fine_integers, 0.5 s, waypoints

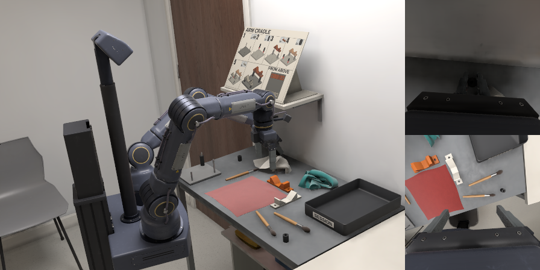R 463 -188 242, 0 0 -100, 0 -100 0, 110. L 730 283 40, 53 14 -84, 26 -97 0, 19. Base. Camera -104 -1548 913, 23 91 -35, 95 -28 -11
46252,-18831,24238,-31414,1,34,11000,72974,28308,4025,-29207,-3838,-8639,1869,0,0,0

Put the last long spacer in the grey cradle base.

46251,-18829,24234,-31413,2,17,11000,72974,28308,4625,-29230,-3816,-8619,1051,0,0,0
